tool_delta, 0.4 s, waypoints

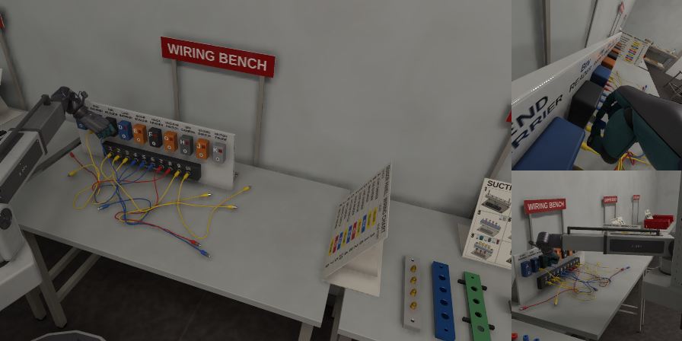R -584 881 1428, 10 96 28, 95 0 -32, 0, tips 17 36 105, 19 60 103, 7 32 70, -8 28 64, -18 31 56. Base. Camera 1047, 4 58 81, 100 -6 0

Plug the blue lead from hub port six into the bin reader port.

R491500492500500500507t500491500i499509502m500501506r500501505l500500506 B500500500
